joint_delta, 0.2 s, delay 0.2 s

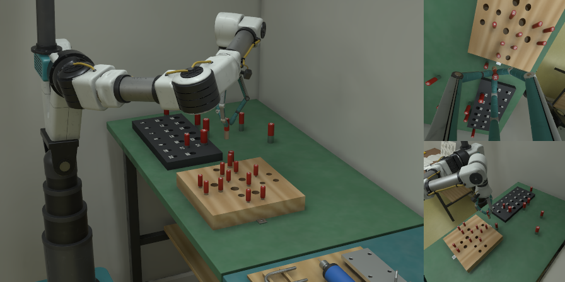R joints 110 60 -91 106 -78 101 59, 464 -250 1040, -1 0 -100, -98 22 1, 10, tips 0 -10 198, 12 6 199, -10 5 199. Torso joints 316. Base. Camera -356 -1986 1819, 37 84 -40, 91 -41 0

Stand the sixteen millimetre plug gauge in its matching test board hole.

R486587506414450526231490t500511496i483491493m517491493 T502 B500500500
